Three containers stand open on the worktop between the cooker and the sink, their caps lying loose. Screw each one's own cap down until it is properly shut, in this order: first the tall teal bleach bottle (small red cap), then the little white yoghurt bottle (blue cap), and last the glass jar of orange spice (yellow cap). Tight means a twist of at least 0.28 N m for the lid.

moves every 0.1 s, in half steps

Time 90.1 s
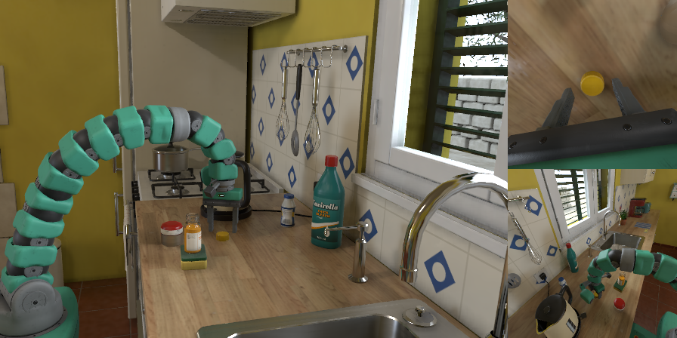C512 R480618563500600500401500514060e430534533

R500522500
R498512499
R498506499500500500460
R499500502500500500460
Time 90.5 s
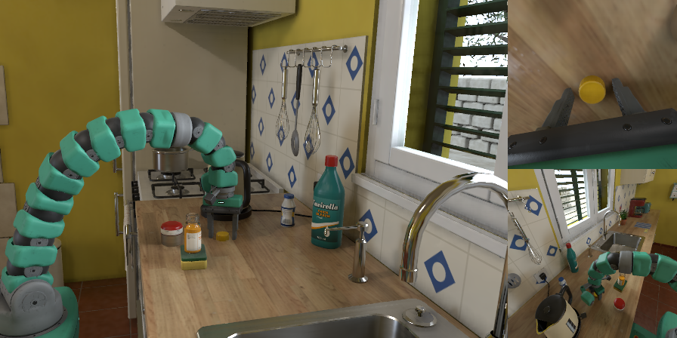C512 R480622563500600500401500514060e431536533

R500498500500500500460
R500498500500500500460
R498494499500498500500
R496472495500496500500
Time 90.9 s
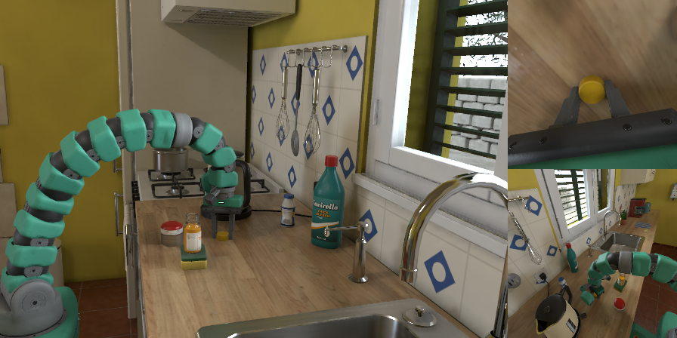C512 R480622563500600500401500513038e431536533

R493446488500490500500
R488424472500470500500
R480410458500450500500
R473406443499436502500
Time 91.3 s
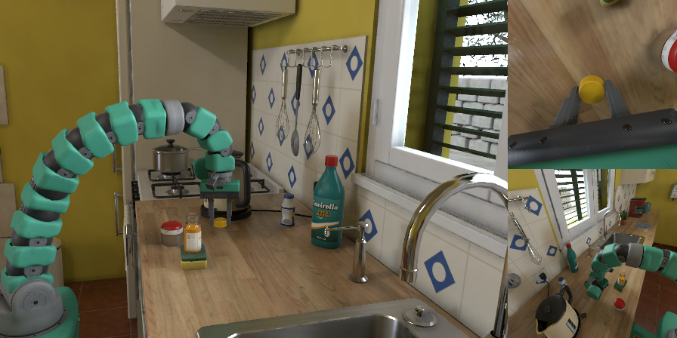C512 R478607557501600501400501491038e425529527

R472414438496428502500
R471416432496424502500
R467418427497422501500
R465430420496424502500
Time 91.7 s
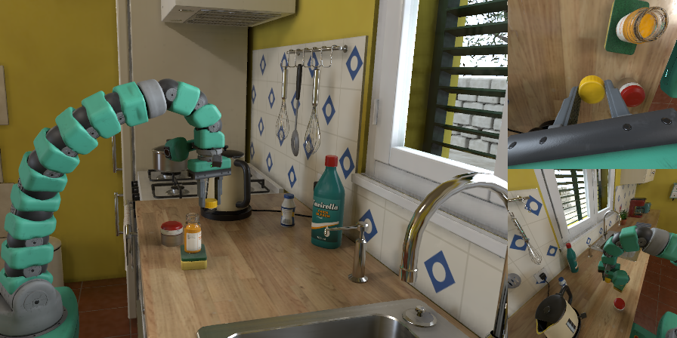C512 R472589543501600501420502439038e416522515

R464438418496430502500
R468458420496444502500
R470480426496460502500
R476498443497478501500
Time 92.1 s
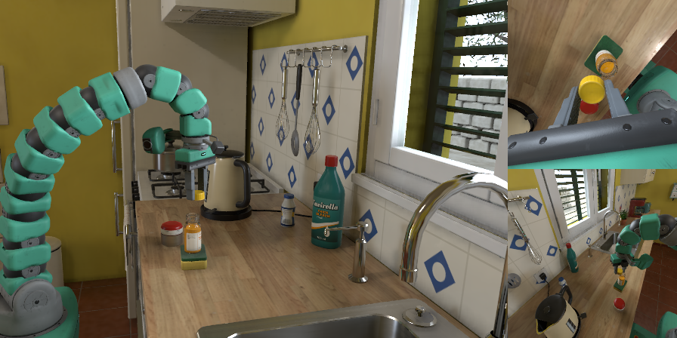C512 R465580526501600501453501412038e409519503

R485508461497492501500
R494510481
hold
hold
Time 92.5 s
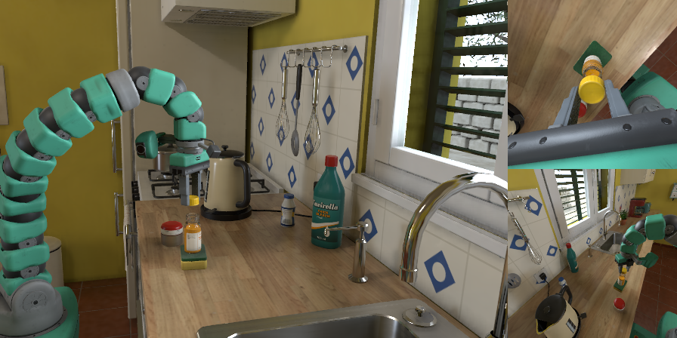C512 R463582521500600500456500410038e407520498

hold
hold
R498502499
R501506498
R502508497
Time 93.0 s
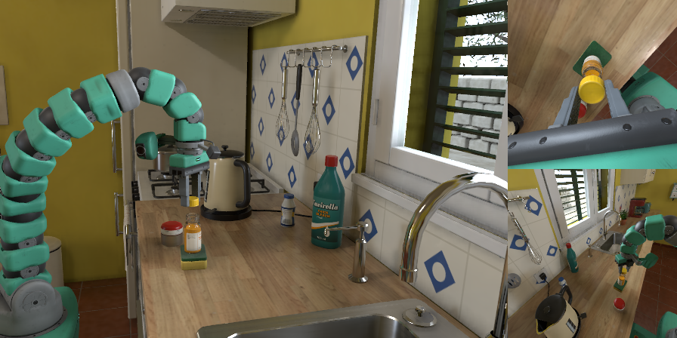C512 R463583521500600499456500410038e407520498

R503508495
R503508495
R502506497
R502506497
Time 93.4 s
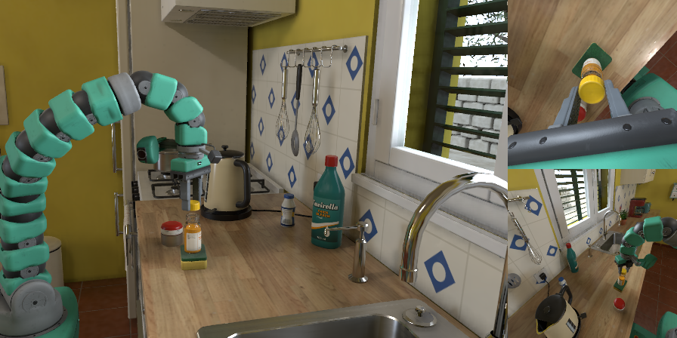C512 R463585520500600499456500410038e407521497

R501508498
R500510500
R500508500
R500508500
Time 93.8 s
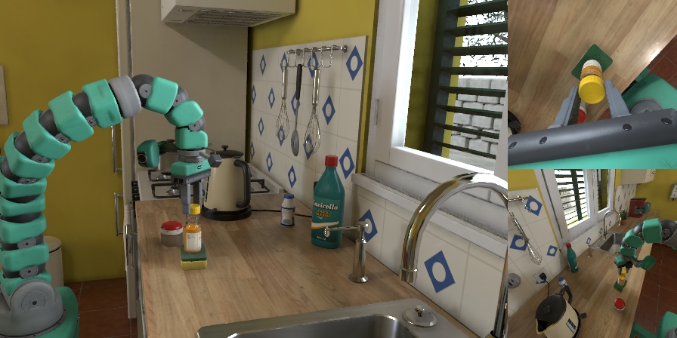C512 R464588520500600500456500410038e408522496

R497508501
R497508501
R498508499
R498510499
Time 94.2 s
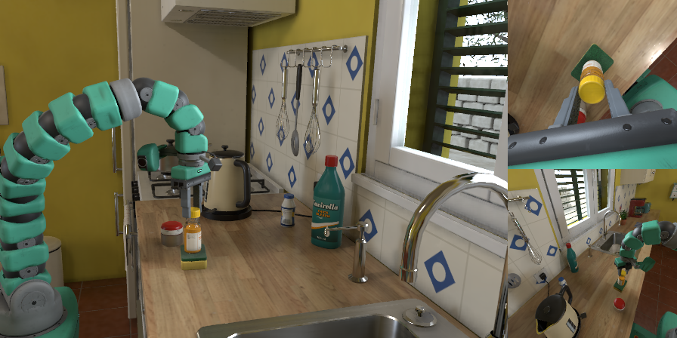C512 R464590520500600499456500410038e408523496

R498508499
R500508500
R500508500
R500508500
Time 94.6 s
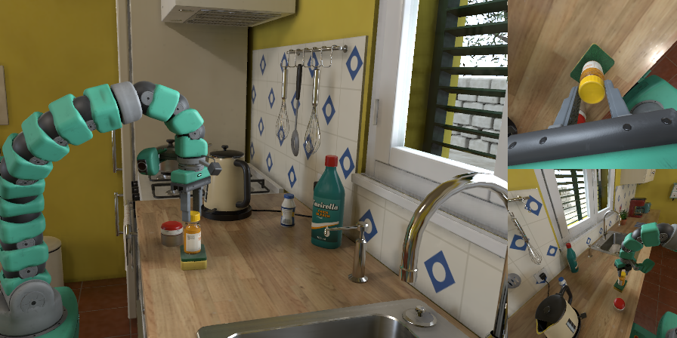C512 R463593520500600499456500410038e408524495

R500510500
R500512500
R500494500
hold
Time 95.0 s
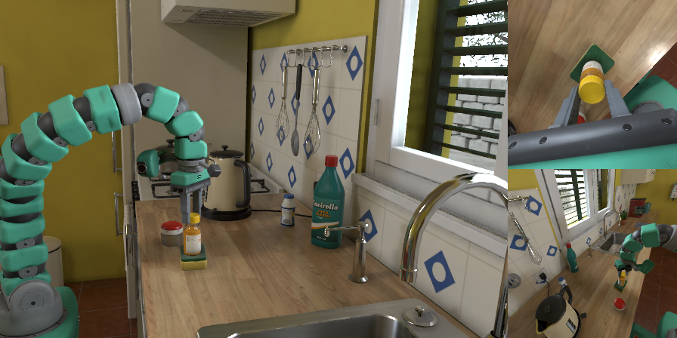C512 R463593520500600500456500410038e408524495

hold
hold
hold
hold
R502508501500542500500
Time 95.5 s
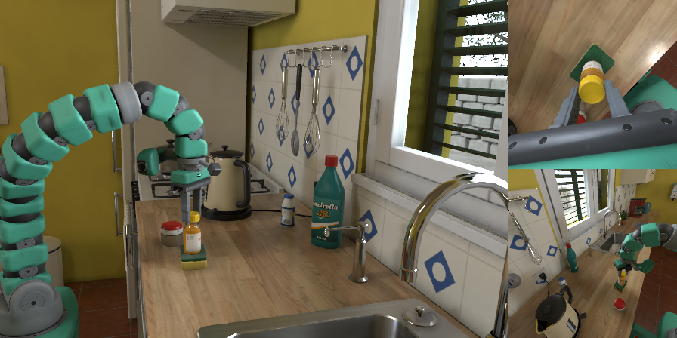C512 R463593520500600500453500412038e408524495

R502514501501586498500
R500518500501602498500
R498522499503602499500
R500524500503604499500
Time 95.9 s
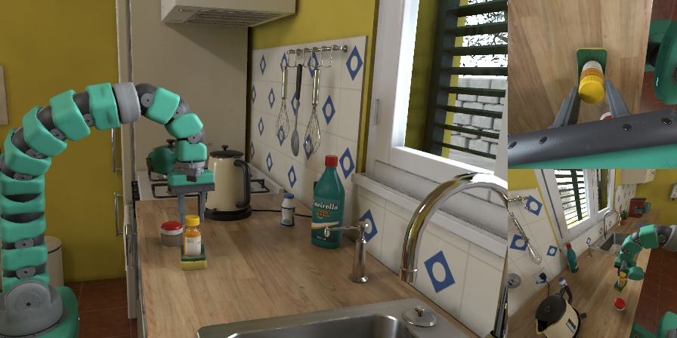C512 R464595520501600499405501469038e407522498

R502526501503604499500
R502524501502604501500
R501522498502604501500
R501520498503604499500
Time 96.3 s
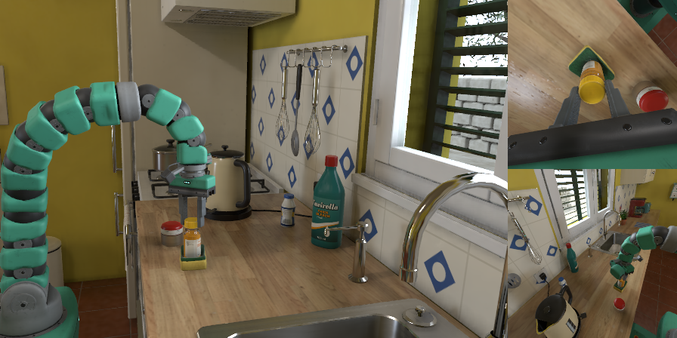C512 R464597520501600499411501545038e407520503

R501518498503598499500
R500518500500560500500
R500518500500522500500
hold
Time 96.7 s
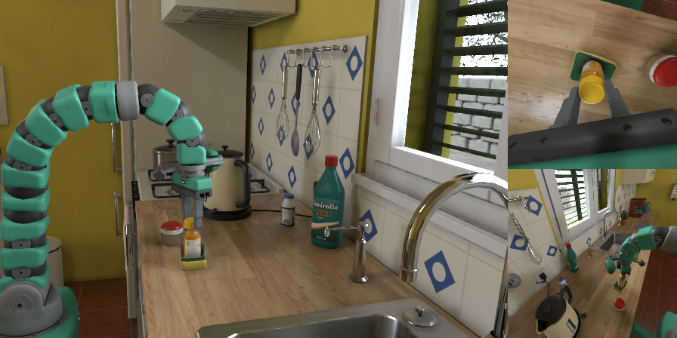C512 R464597520501600500433501574038e406519506

hold
R500520500499542502500
R500520500500584500500
R500522500502602501500
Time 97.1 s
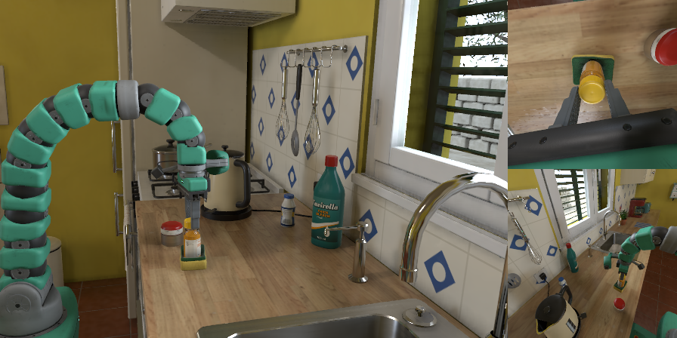C512 R464597520501600500467501595038e405518509

R498522499502604501500
R500524500500604500500
R498524499500604500500
R499524497500602500500
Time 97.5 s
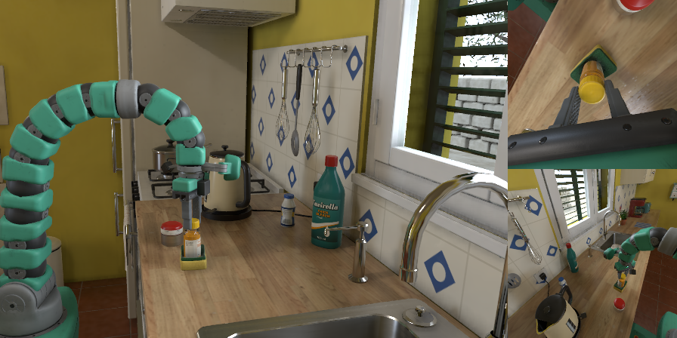C512 R464597519501600500543499590038e404517515

R499526497502602501500
R498526499501602503500
R498526499499602502500
R498528499499604502500
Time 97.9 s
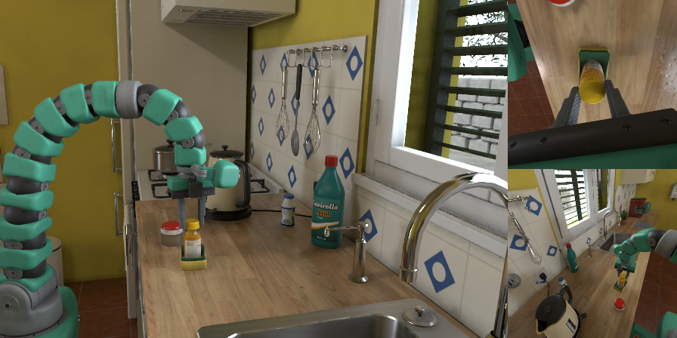C512 R464597519502600500594499535038e404518522

R498528499501604503500
R498528499501602503500
R498528499499604502500
R500528500499604502500
